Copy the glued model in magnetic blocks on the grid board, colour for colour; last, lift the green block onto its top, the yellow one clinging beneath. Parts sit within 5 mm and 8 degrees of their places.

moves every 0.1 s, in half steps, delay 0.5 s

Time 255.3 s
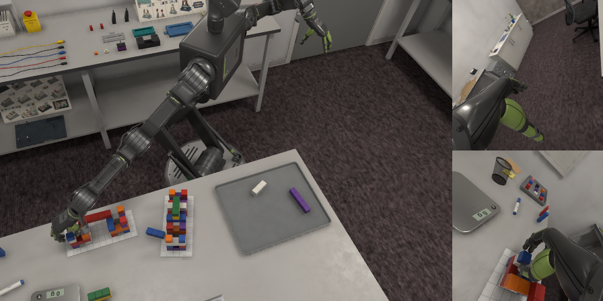C554 R373840391501600498405500467036t515522624i524572626m506573625r490542558l478540552e433790468 L617773604501600500409500542096t515512623i521394624m504394625r487393622l472396602e573768673

R518454503e488500512
R548456506500496500500r500499501l500500502
R582462511500490500500r500499501
R614466514499480498500r500499501l500500501
R633470517502466499500
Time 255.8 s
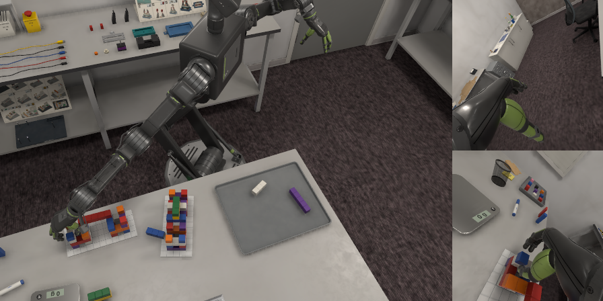C554 R373837391501600498405500467038t515520624i524573626m506573625r490541563l478539557e432790469 L617773604501600500409500542096t515512623i521394624m504394625r487393622l472396602e573768673

R638472518502454499500
R636472519502446499500e506528543
R637472521502440499500e501520539
R636472522502436499500e501514532
R634472523501436497500e500510523
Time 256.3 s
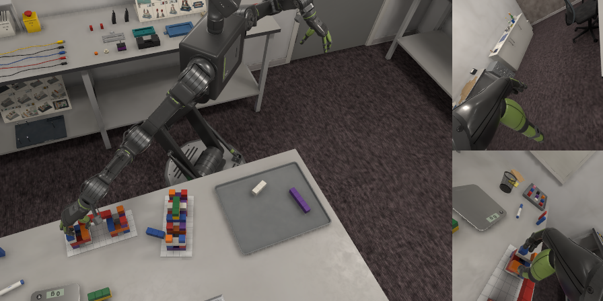C554 R389826393500600497408499461038t515520624i524573626m506573625r490540566l478539560e432797476 L617773604501600500409500541096t515512623i521394624m504394625r487393622l472396602e573768673

R634472523502436499500
R636472522502436499500
R636478522502436499500
R637484524501434497500
R636490527501434497500
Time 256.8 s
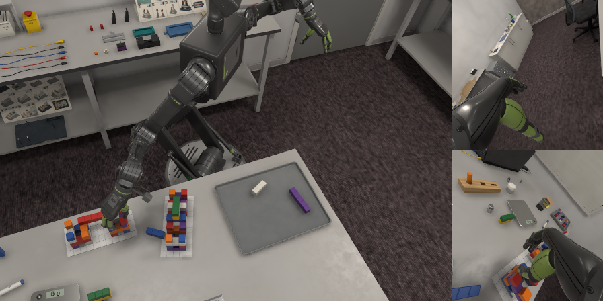C554 R425818398500600498438498422038t515520624i524572626m506573625r490540566l479539560e434804487 L617773605501600500409500541096t515512623i521394624m504394625r487393622l472396602e573768673

R635494529502436499500
R635500529502436499500
R635510529500436500500e509492469
R634518530499436498500
R630528532501436497500
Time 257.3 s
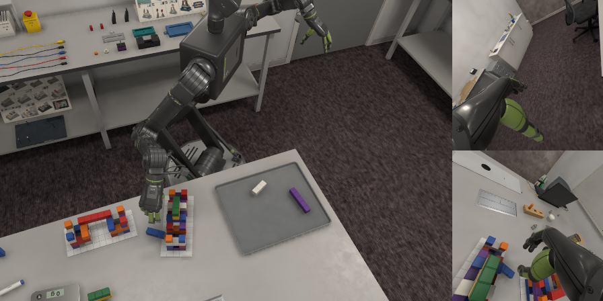C554 R460812405501600498492499400038t515520624i524572626m506573625r490540566l479539560e435805488 L617773605501600500409500541096t515512623i521394624m504394625r487393622l472396602e573768673

R629536533501436497500
R630538532501436497500
R629538533499436498500
R627538535499436498500
R627538535499438498500
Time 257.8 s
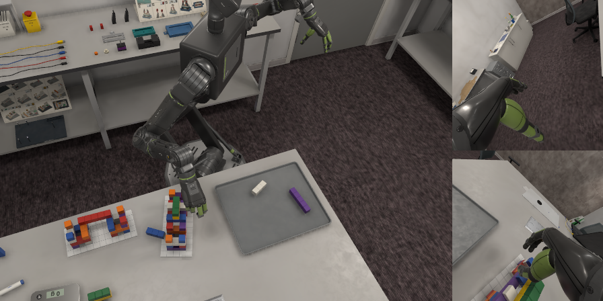C554 R492813412500600499543499410038t515520624i524572626m506573625r490540566l479539560e438804480 L618773605500600500409500541096t515512623i521394624m504394625r487393622l472396602e573768673

R628538536501438497500
R626538537501436497500e590498447
R626536537499436498500e606504458
R627536539499438498500e619508471
R626536540500440496500e629510484
